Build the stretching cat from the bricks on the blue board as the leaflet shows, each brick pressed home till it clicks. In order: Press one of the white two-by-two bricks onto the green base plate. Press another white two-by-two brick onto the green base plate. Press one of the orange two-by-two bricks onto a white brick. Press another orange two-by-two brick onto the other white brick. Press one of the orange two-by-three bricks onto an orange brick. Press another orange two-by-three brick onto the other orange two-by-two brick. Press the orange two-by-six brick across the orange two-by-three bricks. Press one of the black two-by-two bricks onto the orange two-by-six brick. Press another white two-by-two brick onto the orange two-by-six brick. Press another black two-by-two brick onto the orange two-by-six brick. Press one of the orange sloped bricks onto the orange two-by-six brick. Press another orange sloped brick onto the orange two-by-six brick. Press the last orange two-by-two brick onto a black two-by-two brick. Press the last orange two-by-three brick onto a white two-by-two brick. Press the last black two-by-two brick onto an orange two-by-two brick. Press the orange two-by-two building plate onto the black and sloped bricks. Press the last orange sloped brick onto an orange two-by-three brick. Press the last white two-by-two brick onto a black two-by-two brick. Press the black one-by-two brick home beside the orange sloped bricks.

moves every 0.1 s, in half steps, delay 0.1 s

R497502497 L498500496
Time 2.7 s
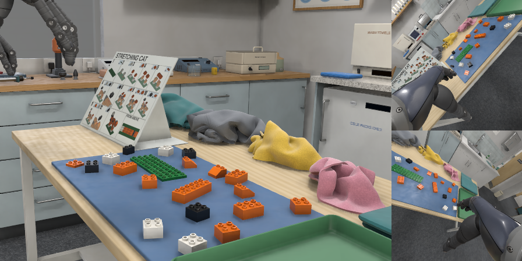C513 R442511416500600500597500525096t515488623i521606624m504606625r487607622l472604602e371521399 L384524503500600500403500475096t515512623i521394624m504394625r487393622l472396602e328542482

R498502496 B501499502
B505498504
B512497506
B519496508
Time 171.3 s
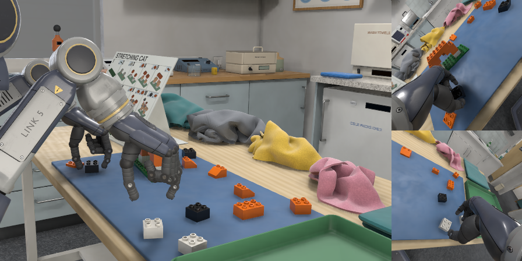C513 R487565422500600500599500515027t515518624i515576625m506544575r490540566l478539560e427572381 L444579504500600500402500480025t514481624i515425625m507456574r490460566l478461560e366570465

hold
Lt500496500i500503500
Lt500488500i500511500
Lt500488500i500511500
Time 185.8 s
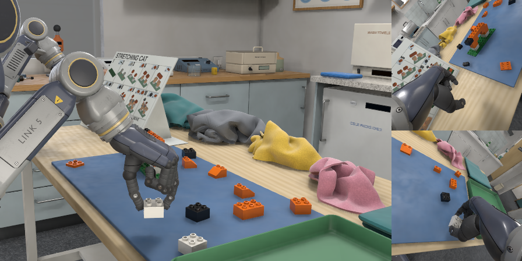C513 R488568424501600501599499515015t515526624i515567625m506544564r490541557l479541552e425571377 L422555557501600500400501500025t515481624i515425625m506456574r490460566l479461559e372562519

R496456559500494500500r500501499l500501499
R497482580500490500500
R496496589500490500500
R497498591500490500500
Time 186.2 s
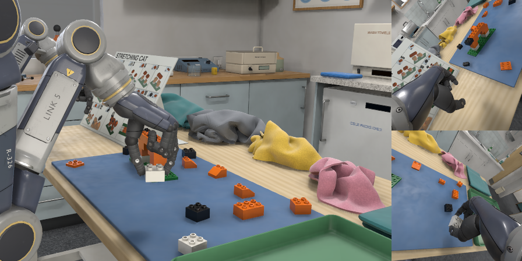C513 R487558434501600500598499518015t515526624i515567625m506545563r490542556l478542551e435572399 L422555557501600500400501500025t515481624i515425625m506456574r490460566l479461559e372562519

R497498591500490500500
R495496592500490500500
R495496592502490499500
R496498589503490501500e501482552
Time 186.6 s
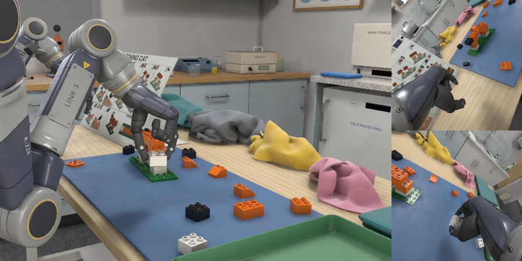C513 R486558458500600499596500526015t515526624i515567625m506545563r490542556l478542551e439569412 L422555557501600500400501500025t515481624i515425625m506456574r490460566l479461559e372562519

R497498587503490501500
R497498587502490499500
R498500584502490499500
R498502580502492499500
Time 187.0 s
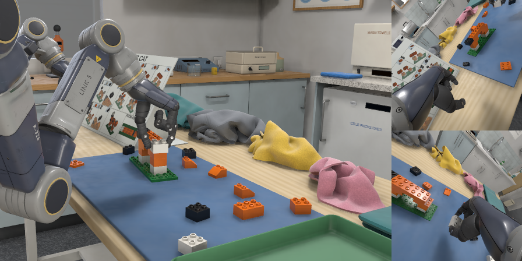C513 R486557476500600500594500533015t515526624i515567625m506545563r490542556l478542551e440565423 L422555557501600500400501500025t515481624i515425625m506456574r490460566l479461559e372562519

R498500569502492499500
R496500554500492500500
R495506537
R496512520502498499500
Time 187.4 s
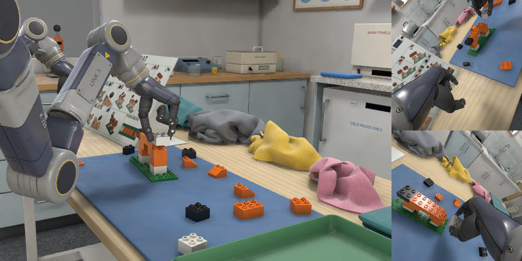C513 R485558494500600499592500540015t515526624i515567625m506545563r490542556l478542551e441560431 L422555557501600500400501500025t515481624i515425625m506456574r490460566l479461559e372562519

R498510505
R499508498
R499506498t500511497r500501500
R499506498
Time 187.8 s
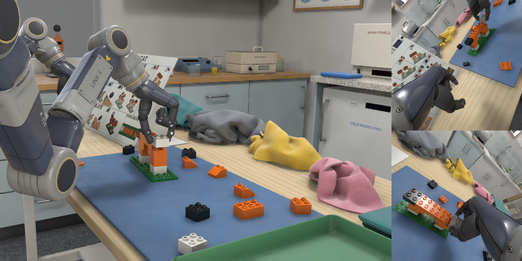C513 R485560497501600499591500540015t515526624i515567625m506545563r490542556l478542551e440560431 L422555557501600500400501500025t515481624i515425625m506456574r490460566l479461559e372562519

hold
R500500496
hold
hold
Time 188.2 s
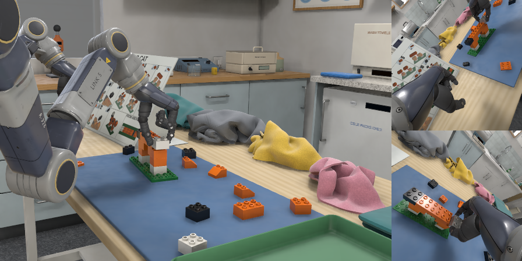C513 R485561498501600499591500540015t515526624i515567625m506545563r490543556l478542551e440561431 L422555557501600500400501500025t515481624i515425625m506456574r490460566l479461559e372562519

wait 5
R500500500502500499500
R499502503503502497500
R499502503
R499500503501500497500
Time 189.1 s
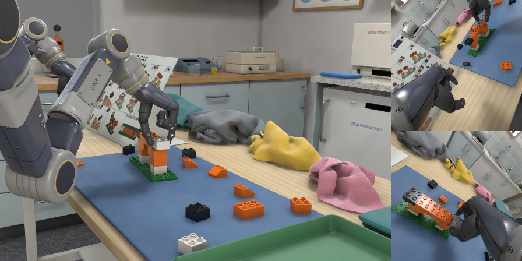C513 R485561498501600500592499540015t515526624i515567625m506545563r490543556l478542551e440561430 L422555557501600500400501500025t515481624i515425625m506456574r490460566l479461559e372562519

R499498503
R499500498502500499500
R499498498
hold
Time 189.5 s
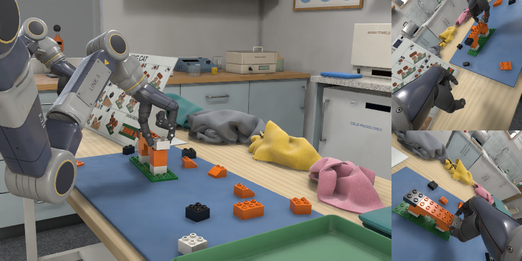C513 R485562499503600501592497540015t515526624i515567625m506545563r490543556l478542551e440561430 L422555557501600500400501500025t515481624i515425625m506456574r490460566l479461559e372562519

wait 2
R499500498
R499502498
R499504498
R501506497
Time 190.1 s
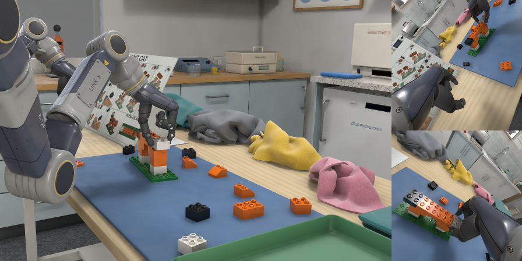C513 R485562499503600501592497540015t515526624i515567625m506545563r490543556l478542551e440561430 L422555557501600500400501500025t515481624i515425625m506456574r490460566l479461559e372562519

R501506497
R498508496
hold
hold
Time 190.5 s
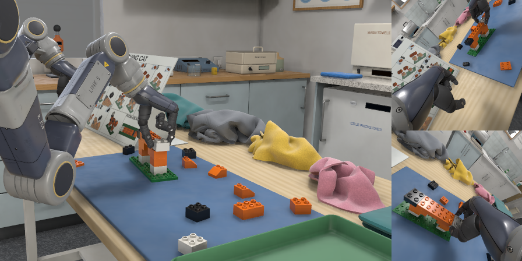C513 R485563499503600501592497540015t515526624i515567625m506545563r490543556l478542551e440561429 L422555557501600500400501500025t515481624i515425625m506456574r490460566l479461559e372562519

R501504497
hold
hold
R499506498
